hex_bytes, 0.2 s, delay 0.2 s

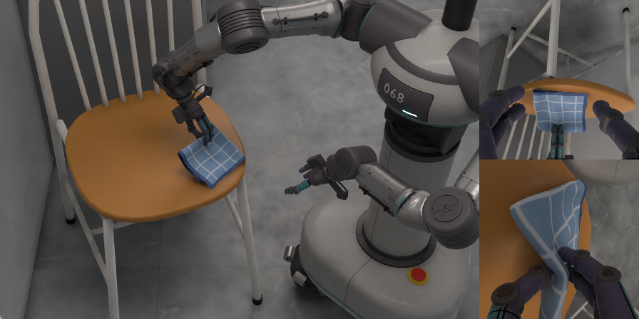R -52 1205 1197, 39 88 -27, 71 -47 -52, 0, tips 0 -6 97, 8 4 98, -8 5 98. L 138 1200 1075, -55 74 38, -58 -1 -81, 49, tips 0 30 96, 8 -30 97, -8 -30 97. Camera 1730, 1 73 69, 100 -2 0

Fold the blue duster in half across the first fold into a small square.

7FF6D983B800800800FFF80080080080080080080080080080080080080080080068E800800800800800800800800800
